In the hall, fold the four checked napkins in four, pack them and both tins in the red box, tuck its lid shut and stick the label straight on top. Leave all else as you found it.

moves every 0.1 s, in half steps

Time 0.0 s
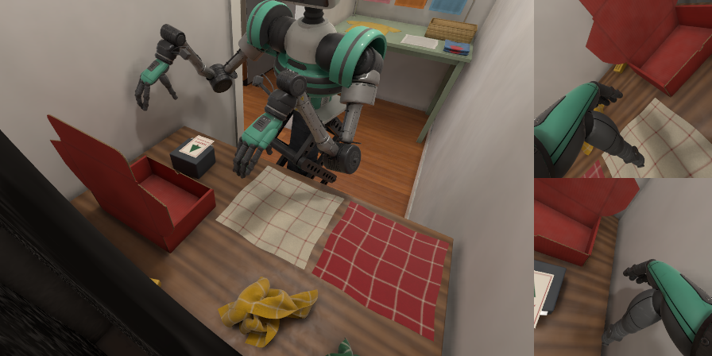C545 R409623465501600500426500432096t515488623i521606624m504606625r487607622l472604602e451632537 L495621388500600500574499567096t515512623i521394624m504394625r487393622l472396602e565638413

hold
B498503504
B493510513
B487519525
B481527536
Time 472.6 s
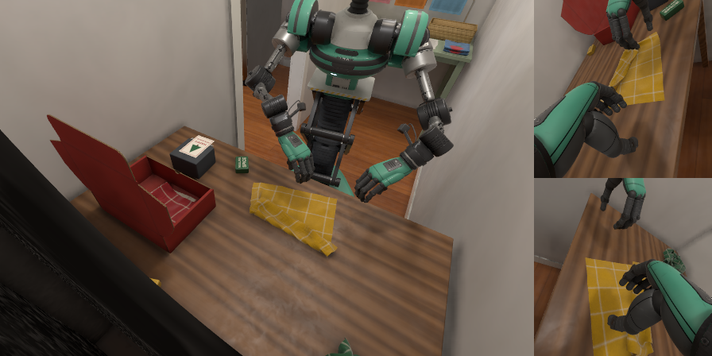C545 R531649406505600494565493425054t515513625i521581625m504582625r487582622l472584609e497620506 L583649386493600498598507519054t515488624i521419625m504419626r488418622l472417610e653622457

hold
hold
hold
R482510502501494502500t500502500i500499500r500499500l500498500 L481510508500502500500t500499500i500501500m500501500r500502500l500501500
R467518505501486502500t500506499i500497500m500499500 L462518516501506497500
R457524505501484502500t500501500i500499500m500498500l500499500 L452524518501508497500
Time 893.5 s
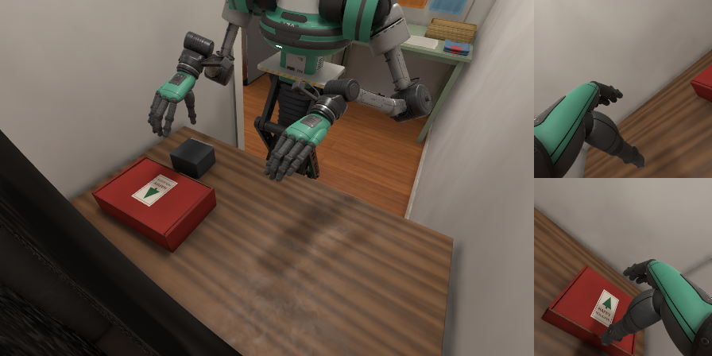C545 R444606403490597478458476413096t515488623i521606624m504606625r487607622l472605602e457610507 L513605362472590468559543568096t515512623i521395624m504394626r487393622l472396602e612599432

hold
hold
hold
hold
hold
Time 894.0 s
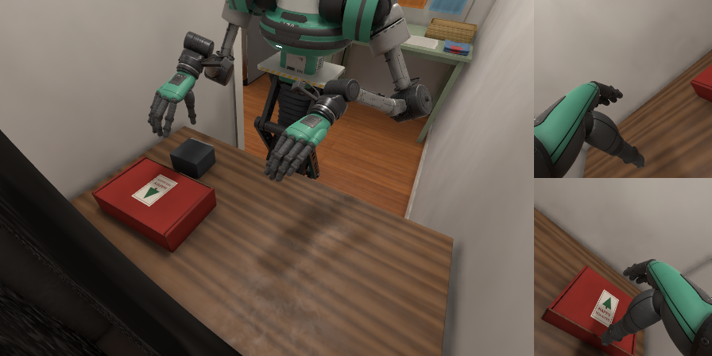C545 R444606403490597478458476413096t515488623i521606624m504606625r487607622l472605602e457610507 L513605362472590468559543568096t515512623i521395624m504394626r487393622l472396602e612599432

done
